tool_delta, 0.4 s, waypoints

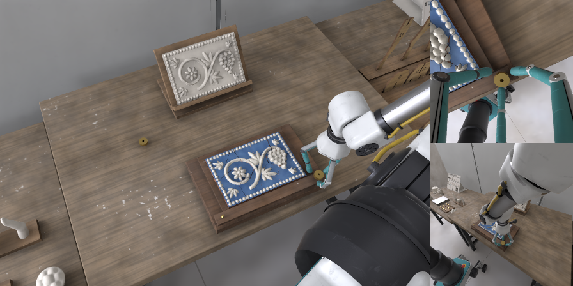R 301 940 506, 0 100 0, 84 0 -54, 37, tips 0 -25 199, 22 12 200, -21 12 199. Base. Camera 997, 0 84 55, 100 0 0

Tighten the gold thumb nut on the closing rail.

R498502499500500500492t500505500i495498500m504498500 B500500500
